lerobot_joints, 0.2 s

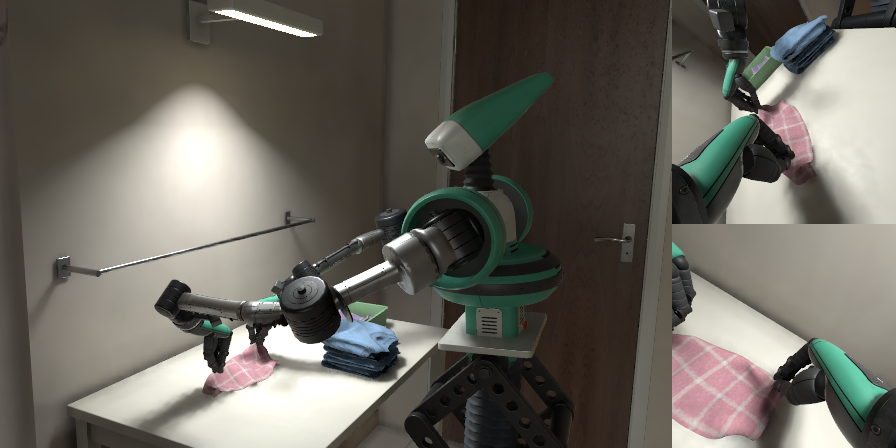R joints 82 14 -101 84 34 -62 96, 565 63 878, 12 15 -98, 99 -5 11, 0, tips 16 41 124, 22 51 126, 7 50 126, -12 47 122, -28 49 109. L joints 59 38 -48 54 -81 88 85, 545 256 878, 3 -8 -100, 16 98 -7, 0, tips 12 -43 123, 22 -48 125, 3 -51 126, -13 -51 121, -27 -53 109. Torso joints 295. Base. Camera -242 1321 1414, 42 -90 -15, -91 -42 1
{"right_j1.pos": 81.9, "right_j2.pos": 14.3, "right_j3.pos": -101.4, "right_j4.pos": 83.9, "right_j5.pos": 33.5, "right_j6.pos": -61.9, "right_j7.pos": 95.6, "right_grip.pos": 0, "right_thumb_x.pos": 16.1, "right_thumb_y.pos": 41.0, "right_thumb_z.pos": 124.1, "right_index_x.pos": 22.0, "right_index_y.pos": 51.4, "right_index_z.pos": 126.0, "right_middle_x.pos": 6.8, "right_middle_y.pos": 49.8, "right_middle_z.pos": 125.8, "right_ring_x.pos": -12.3, "right_ring_y.pos": 46.9, "right_ring_z.pos": 121.8, "right_little_x.pos": -27.9, "right_little_y.pos": 48.7, "right_little_z.pos": 109.2, "left_j1.pos": 59.3, "left_j2.pos": 38.3, "left_j3.pos": -48.3, "left_j4.pos": 54.4, "left_j5.pos": -80.7, "left_j6.pos": 88.2, "left_j7.pos": 85.2, "left_grip.pos": 0, "left_thumb_x.pos": 12.0, "left_thumb_y.pos": -42.9, "left_thumb_z.pos": 122.6, "left_index_x.pos": 21.8, "left_index_y.pos": -47.9, "left_index_z.pos": 124.8, "left_middle_x.pos": 3.3, "left_middle_y.pos": -51.0, "left_middle_z.pos": 126.1, "left_ring_x.pos": -12.7, "left_ring_y.pos": -51.1, "left_ring_z.pos": 121.4, "left_little_x.pos": -27.3, "left_little_y.pos": -53.0, "left_little_z.pos": 109.2, "t1.pos": 294.6, "forward.pos": 0.0, "left.pos": 0.0, "turn_left.pos": 0.0}

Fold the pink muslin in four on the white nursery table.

{"right_j1.pos": 81.9, "right_j2.pos": 14.3, "right_j3.pos": -101.4, "right_j4.pos": 83.9, "right_j5.pos": 33.5, "right_j6.pos": -61.9, "right_j7.pos": 95.7, "right_grip.pos": 0, "right_thumb_x.pos": 20.4, "right_thumb_y.pos": 78.5, "right_thumb_z.pos": 102.3, "right_index_x.pos": 18.7, "right_index_y.pos": 29.1, "right_index_z.pos": 114.5, "right_middle_x.pos": 4.8, "right_middle_y.pos": 37.9, "right_middle_z.pos": 119.4, "right_ring_x.pos": -12.3, "right_ring_y.pos": 47.1, "right_ring_z.pos": 121.8, "right_little_x.pos": -27.9, "right_little_y.pos": 49.4, "right_little_z.pos": 109.1, "left_j1.pos": 59.4, "left_j2.pos": 38.4, "left_j3.pos": -48.3, "left_j4.pos": 54.6, "left_j5.pos": -80.7, "left_j6.pos": 88.5, "left_j7.pos": 84.9, "left_grip.pos": 1, "left_thumb_x.pos": 13.0, "left_thumb_y.pos": -35.9, "left_thumb_z.pos": 123.6, "left_index_x.pos": 23.8, "left_index_y.pos": -57.9, "left_index_z.pos": 127.8, "left_middle_x.pos": 2.3, "left_middle_y.pos": -58.0, "left_middle_z.pos": 127.1, "left_ring_x.pos": -12.7, "left_ring_y.pos": -59.1, "left_ring_z.pos": 122.4, "left_little_x.pos": -29.3, "left_little_y.pos": -60.0, "left_little_z.pos": 110.2, "t1.pos": 294.6, "forward.pos": 0.0, "left.pos": 0.0, "turn_left.pos": 0.0}
